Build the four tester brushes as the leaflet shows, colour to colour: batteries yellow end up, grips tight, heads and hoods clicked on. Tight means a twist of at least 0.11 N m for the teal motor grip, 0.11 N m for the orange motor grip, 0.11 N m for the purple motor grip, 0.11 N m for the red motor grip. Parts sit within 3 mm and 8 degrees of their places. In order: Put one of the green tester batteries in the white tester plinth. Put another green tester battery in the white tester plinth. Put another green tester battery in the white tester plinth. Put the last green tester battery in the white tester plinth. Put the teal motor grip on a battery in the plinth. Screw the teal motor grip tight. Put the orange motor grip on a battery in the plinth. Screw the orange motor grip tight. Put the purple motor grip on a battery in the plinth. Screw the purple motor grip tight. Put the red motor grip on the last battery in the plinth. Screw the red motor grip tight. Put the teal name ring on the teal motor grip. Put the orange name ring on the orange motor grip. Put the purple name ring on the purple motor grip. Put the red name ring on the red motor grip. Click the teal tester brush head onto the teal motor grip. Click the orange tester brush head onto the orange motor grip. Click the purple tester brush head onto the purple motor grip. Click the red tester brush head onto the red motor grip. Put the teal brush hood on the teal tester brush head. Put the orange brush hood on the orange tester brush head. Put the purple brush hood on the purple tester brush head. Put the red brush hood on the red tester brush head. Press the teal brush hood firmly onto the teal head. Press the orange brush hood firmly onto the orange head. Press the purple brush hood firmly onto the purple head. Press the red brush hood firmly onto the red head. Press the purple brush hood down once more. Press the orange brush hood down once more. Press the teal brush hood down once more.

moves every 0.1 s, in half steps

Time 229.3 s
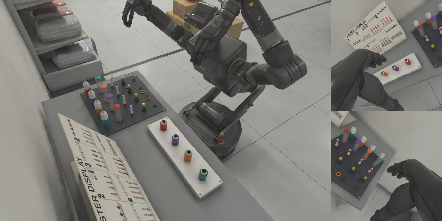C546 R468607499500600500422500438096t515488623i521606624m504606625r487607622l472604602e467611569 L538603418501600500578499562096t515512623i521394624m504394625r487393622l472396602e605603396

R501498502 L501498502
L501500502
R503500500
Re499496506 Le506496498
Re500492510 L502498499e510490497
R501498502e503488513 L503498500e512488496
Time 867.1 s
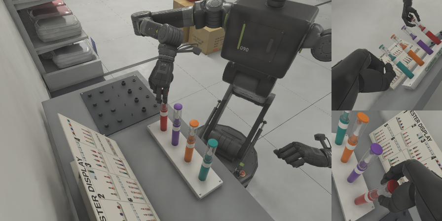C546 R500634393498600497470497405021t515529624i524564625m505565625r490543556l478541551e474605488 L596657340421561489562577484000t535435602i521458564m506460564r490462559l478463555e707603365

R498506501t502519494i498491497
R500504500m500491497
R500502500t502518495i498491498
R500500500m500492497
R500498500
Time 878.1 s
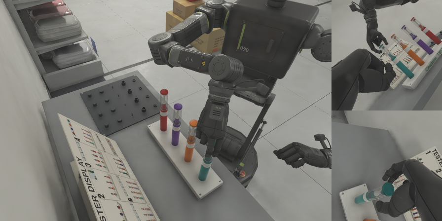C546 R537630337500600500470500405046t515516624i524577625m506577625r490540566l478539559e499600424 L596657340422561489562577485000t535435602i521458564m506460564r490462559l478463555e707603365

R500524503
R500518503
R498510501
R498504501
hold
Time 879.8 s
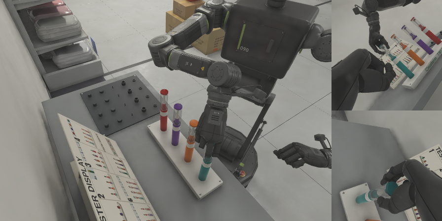C546 R537634337500600500470500405025t515525625i524564626m506565626r490540566l478539559e499603424 L596657340422561489562577485000t535435602i521458564m506460564r490462559l478463555e707603365

Rt501509498i499498499m500496498r500500499
Rt501516496i499495498m500493497r500500497l501500497
Rt501514496
Rt501512497i499494498r500500497
Rr500500497l501501498
Rl501501498
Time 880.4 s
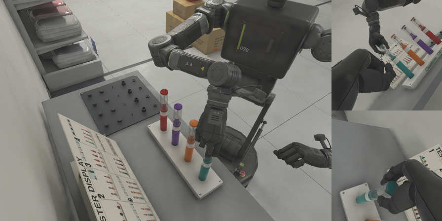C546 R537634337500600500470500405022t516527624i524564625m506565625r490540561l479540555e499603424 L596657340422561489562577485000t535435602i521458564m506460564r490462559l478463555e707603365

Rr500500497l500500498
Rt501517496i499492498m500491497l500500498
R500500503t501518495i499491498r500500497l500500498
Rl500501498
R498502501r499501498
R498504501
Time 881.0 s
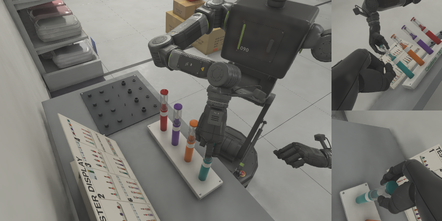C546 R537634336500600500470500405022t515527624i524563625m507565625r490541557l479541552e499603424 L596657340422561489562577485000t535435602i521458564m506460564r490462559l478463555e707603365

R498504501
R500506503t501520494i498490497m499489496r500501499l500501499
R500506503t502523493i498489496m499488495
R500508503t502525492i497488496m499487495r500501499
Rr500502499
R498510501i498488496
R497512503
R497514503
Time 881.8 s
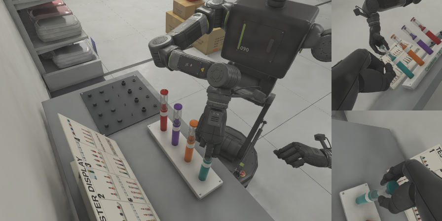C546 R536635336500600499470499405021t515528624i524563625m506564625r490543556l478542551e499603424 L596657340421561489562577484000t535435602i521458564m506460564r490462559l478463555e707603365

hold
R497516503
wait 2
R497512503t503524492i498489496m500488495
R497510503t503522493i498490497m500489496
R497508503t503520494m500490496
R497506503t502519494i498491497
R498504501t502518495m499491497
R498500501
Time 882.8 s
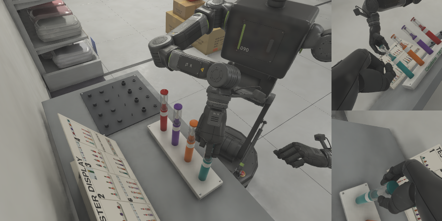C546 R536634336500600500470500405022t515527624i524563625m506564625r490543556l478542551e499603424 L596657340421561489562577484000t535435602i521458564m506460564r490462559l478463555e707603365

R498498501m500491497
R496496501t502517495i499492497
R497494503
R498494501
R498494501
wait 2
R500496503
R500498503i498492498
R500500503
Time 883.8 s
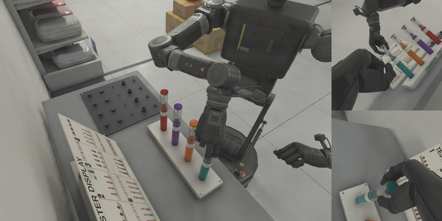C546 R536634336500600500470500405022t515527624i524563625m506564625r490543556l478542551e499603424 L596657340422561489562577484000t535435602i521458564m506460564r490462559l478463555e707603365

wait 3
Rt501513497i499494498m500493497
Rt500504499i500498499m500498499
Rt500499500i500501500m500501500
Rt500499500i500501500m500501500
R500500503t500498500i500502500m500502500
Rt500498500i500503500m500502500
Rt500495500i500507500m500507500r500499501l500499501
Rt500491500i499511500m500510500r500499502
Rt500493500r500498506l500498505
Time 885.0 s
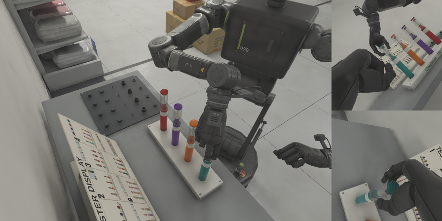C546 R536635336500600500470500405038t515520624i524572625m507573626r490542557l478541552e499603424 L596657340422561489562577485000t535435602i521458564m506460564r490462559l478463555e707603365

Rr500499504
Rt500499500r500499506
Rr500499505l501500502
Rr500499503
Rr500500502l500500502
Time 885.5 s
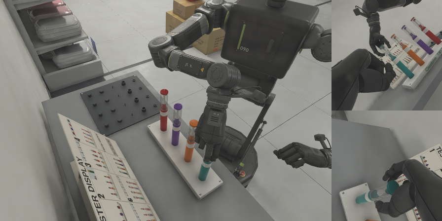C546 R536635336500600500470500405046t515516624i523577625m507577626r490540565l478539558e499603424 L596657340422561489562577485000t535435602i521458564m506460564r490462559l478463555e707603365

Rl500500502
hold
Rl500500501
Rl500500501
R498490504
R498482504
R500472503
R500464503
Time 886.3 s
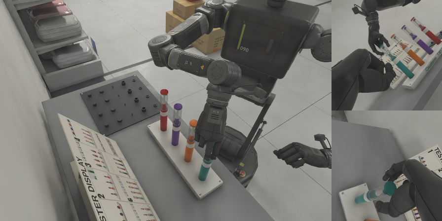C546 R536632336500600500470500405046t515516624i523577625m507577626r490540566l478539559e499602424 L596657340422561489562577485000t535435602i521458564m506460564r490462559l478463555e707603365

R500456503
R498450504e501468494
R494448508e497466500
R487450516
R478468536
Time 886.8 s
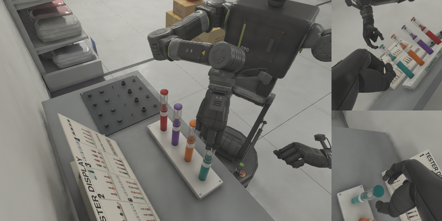C546 R535619338500600500470500405046t515516624i523577625m507577626r490540566l478539559e498595424 L596657340421561489562577484000t535435602i521458564m506460564r490462559l478463555e707603365

R469488554
R464498557
R467498555
R475498549
R479500543
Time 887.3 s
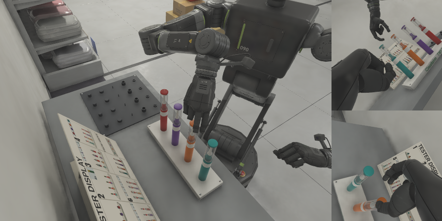C546 R527618351500600499470500405046t515516624i523577625m507577626r490540566l478539559e489596435 L596657340421561489562577484000t535435602i521458564m506460564r490462559l478463555e707603365

R482506532
R486512521
R492514512
R497512505
R500508503
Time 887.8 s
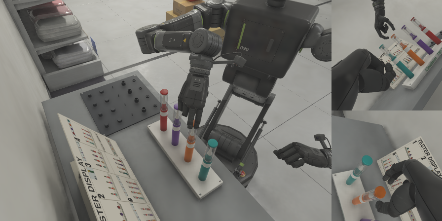C546 R524621355500600500470500405046t515516624i523577625m507577626r490540566l478539559e486599439 L596657340422561489562577485000t535435602i521458564m506460564r490462559l478463555e707603365

R500502503
hold
hold
R498504501
R498512501
R498520501
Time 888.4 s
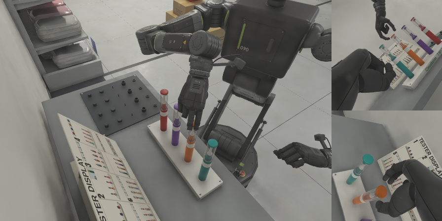C546 R524623355500600500470500405046t515516624i523577625m507577626r490540566l478539559e486600440 L596657340422561489562577485000t535435602i521458564m506460564r490462559l478463555e707603365

R500524503e497508505
R498530501
R497530503
R497528503
R497522503
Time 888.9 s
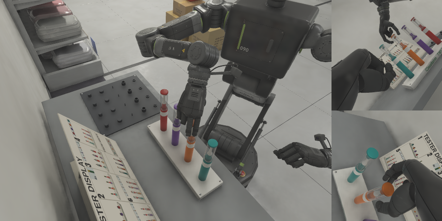C546 R524631355500600500470500405046t515516624i523577625m507577626r490540566l478539559e486603441 L596657340422561489562577485000t535435602i521458564m506460564r490462559l478463555e707603365

R498516501
R498512501
hold
hold
hold
Rt500505500i500496500m500494500
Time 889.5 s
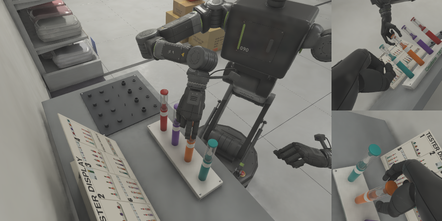C546 R524633355500600500470500405046t515516624i523577625m507577626r490540566l478539559e486605442 L596657340422561489562577485000t535435602i521458564m506460564r490462559l478463555e707603365

hold
Rt500505500i500496500m500494500
Rt500504500i500496500m500494500
Rt500504500i500496500m500494500
Rt500504500i500496500m500494500
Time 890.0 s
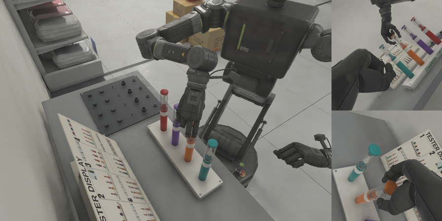C546 R524633355500600500470500405031t515523624i523571625m507567626r490540566l478539559e486605442 L596657340422561489562577485000t535435602i521458564m506460564r490462559l478463555e707603365

Rt500504500i500496500m500494500
Rt500504500i500496500m500494500
Rt500499500i500496500m500499499
Ri500496500
Ri500496500
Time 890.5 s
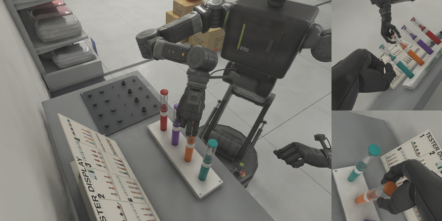C546 R524633355500600500470500405026t515523625i524565625m507564625r490540566l478539559e486605442 L596657340422561489562577485000t535435602i521458564m506460564r490462559l478463555e707603365

Rt500505499i500500499m500498499
Rt501512498i500498499m499495499r500500498l501500499
Rt501517496i499495499m499493498r500500497l501500497
Rt501513497
R500500503t501516496i499491498m500491497r500500497l501500497
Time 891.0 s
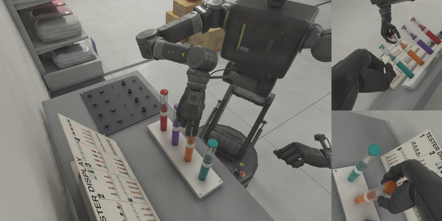C546 R524633355500600500470500405023t516527624i524565626m506563625r490540563l479539557e486605442 L596657340422561489562577485000t535435602i521458564m506460564r490462559l478463555e707603365

R500502503t501516496i499491497m500490496r500500497
Rt501518495i499490497m500490496r500500497l500500498
R498504501r500500497l500500498
R498504501t501521494i498490497m500489496l500500498
R500506503t501520494i498491497m499490496r500501497l500501498
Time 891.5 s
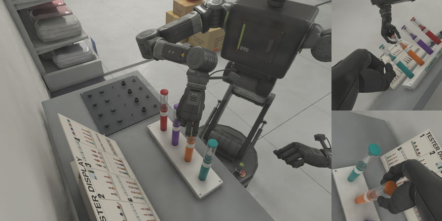C546 R524634355500600500470500405022t516526624i524564625m507562625r491540559l479539553e486605442 L596657340422561489562577484000t535435602i521458564m506460564r490462559l478463555e707603365

R500506503t501522493i498490497m499489495l500501498
R500508503t501525492i498488496m499487494
R498510501t502526492r499501499l500501499
hold
R498512501r499501499l500501499
R500514503
R500516503
R498516501
hold
R498516501
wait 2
R498514501t502524493i498489497m500489496r500501500
R498512501t501522493i498490497
R498510501t501521494i499491497m500490496
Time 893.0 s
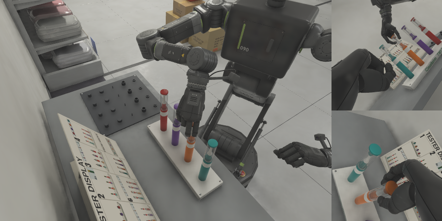C546 R524634355500600499470500405021t515526624i523563625m506562625r490543556l478542551e486606442 L596657340421561489562577484000t535435602i521458564m506460564r490462559l478463555e707603365

R497506503t501520494
R497504503m500491496
R497502503t501519495i498492498
R498498501
R498496501t501518495
R498494501
Rt500513497i499494498m501493498
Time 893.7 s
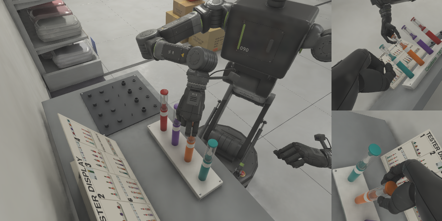C546 R524634355500600500470500405022t515526624i523564625m506562625r490543556l478542551e486605441 L596657340422561489562577485000t535435602i521458564m506460564r490462559l478463555e707603365

R498494501
Rt500515496i499493498
Rt500517496i499492498m499492497
Rt500519495m499491496
hold
Rt500513497i499494498m500493497
R500498503
R500500503
R500502503
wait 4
R500502503
Rt500515496
Rt500517495i499493498m500492496
Rt500518495i499492498m500491496
hold
R498502501t500513497i499494498m499493497
Rt500505499i500498499m500498499
Rt500499500i500501500m500501500
